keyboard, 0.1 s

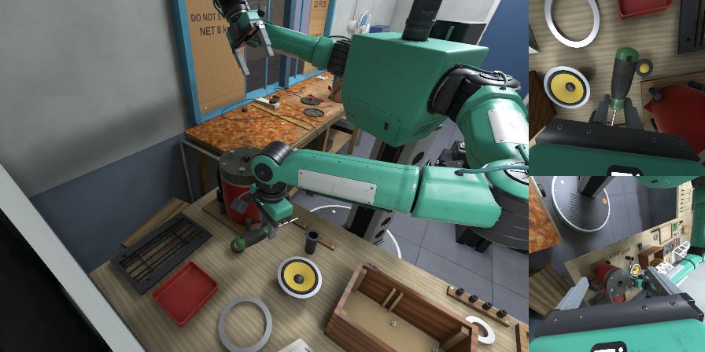R -17 171 786, 42 82 -39, 60 -58 -55, 110. L 27 483 404, 0 100 0, -53 0 85, 26. Base. Camera 602, 2 61 79, 100 -4 0

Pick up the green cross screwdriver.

L> d2 r23 w2 e8 x26
